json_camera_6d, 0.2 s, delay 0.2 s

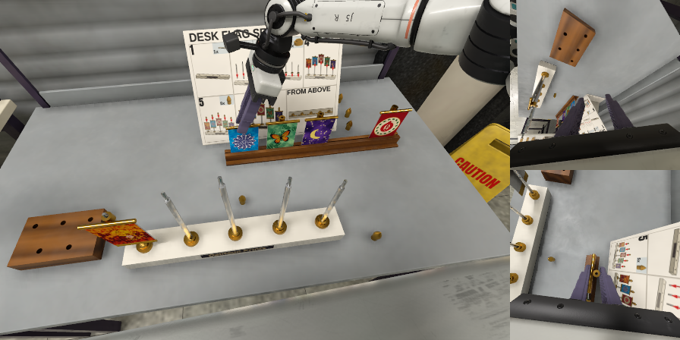R -32 -116 600, -34 58 74, -13 -81 57, 22. L -472 -34 376, 45 2 89, -75 -54 38, 51. Base. Head -10 55. Camera 552, 0 -57 -82
{"right": {"position": [-0.032, -0.116, 0.600], "rotation": [-0.932, -0.097, -0.349, -0.129, -0.812, 0.569], "gripper": 0.022}, "left": {"position": [-0.472, -0.034, 0.376], "rotation": [-0.491, 0.840, 0.231, -0.748, -0.542, 0.384], "gripper": 0.051}, "base": [0.000, 0.000, 0.000], "head": [-0.172, 0.960]}

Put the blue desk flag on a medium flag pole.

{"right": {"position": [-0.032, -0.119, 0.596], "rotation": [-0.932, -0.097, -0.349, -0.129, -0.812, 0.569], "gripper": 0.000}, "left": {"position": [-0.472, -0.034, 0.376], "rotation": [-0.491, 0.840, 0.231, -0.748, -0.542, 0.384], "gripper": 0.051}, "base": [0.000, 0.000, 0.000], "head": [-0.172, 0.960]}
